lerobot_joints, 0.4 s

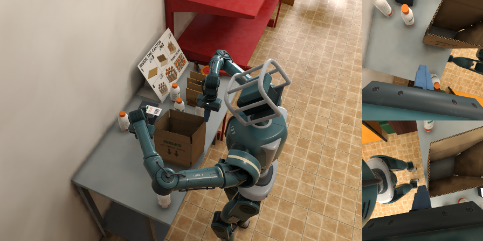R joints 95 31 -64 129 110 -94 10, 276 -43 1193, -2 25 -97, 100 4 -1, 0. L joints 111 41 -97 88 -67 89 -39, 498 172 1190, 1 -20 -98, -100 -6 0, 0. Torso joints 484. Base. Camera -14 929 2432, 25 -58 -78, -92 -39 -1
{"right_j1.pos": 94.9, "right_j2.pos": 31.4, "right_j3.pos": -64.3, "right_j4.pos": 129.4, "right_j5.pos": 109.7, "right_j6.pos": -94.1, "right_j7.pos": 10.1, "right_grip.pos": 0, "left_j1.pos": 111.3, "left_j2.pos": 41.2, "left_j3.pos": -96.6, "left_j4.pos": 88.1, "left_j5.pos": -66.7, "left_j6.pos": 89.1, "left_j7.pos": -39.1, "left_grip.pos": 0, "t1.pos": 484.3, "forward.pos": 0.0, "left.pos": 0.0, "turn_left.pos": 0.0}

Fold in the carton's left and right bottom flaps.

{"right_j1.pos": 95.1, "right_j2.pos": 28.0, "right_j3.pos": -65.3, "right_j4.pos": 128.0, "right_j5.pos": 108.8, "right_j6.pos": -93.6, "right_j7.pos": 10.2, "right_grip.pos": 0, "left_j1.pos": 109.5, "left_j2.pos": 33.3, "left_j3.pos": -94.8, "left_j4.pos": 81.8, "left_j5.pos": -65.8, "left_j6.pos": 86.4, "left_j7.pos": -36.8, "left_grip.pos": 0, "t1.pos": 484.2, "forward.pos": 0.0, "left.pos": 0.0, "turn_left.pos": 0.0}
